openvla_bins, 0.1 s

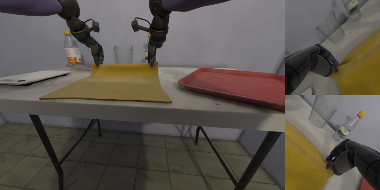R 42 -148 435, 0 89 46, 4 -46 89, 0, tips 17 25 105, 26 40 106, 7 40 106. L -210 -156 452, 0 89 46, -4 46 -89, 0, tips 17 -30 107, 26 -43 107, 7 -43 107. Head 6 24. Camera 108, 0 -91 -41

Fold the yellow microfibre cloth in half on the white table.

128 128 128 128 128 128 0 128 128 128 128 128 128 128 128 128 128 128 127 128 128 128 0 128 128 128 128 128 128 128 128 128 128 128
